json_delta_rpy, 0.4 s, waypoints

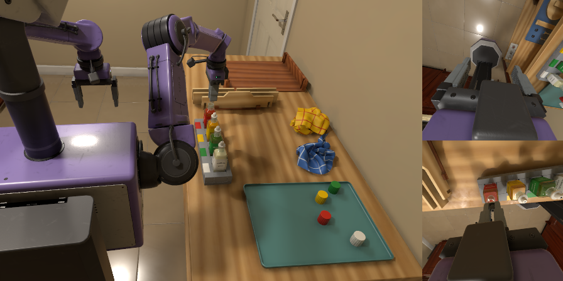R 535 -431 185, -1 0 -100, -100 -2 1, 11. L 422 -41 249, 0 0 -100, 0 -100 0, 94. Base. Camera -415 -202 801, 74 -19 -65, -18 -98 8

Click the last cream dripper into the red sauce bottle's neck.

{"right": {"position": {"x": 4.0, "y": 2.9, "z": -2.2}, "rotation": {"roll": -0.1, "pitch": -0.5, "yaw": 0.5}, "grip": 0.00}, "left": {"position": {"x": -0.7, "y": -0.5, "z": 0.3}}}
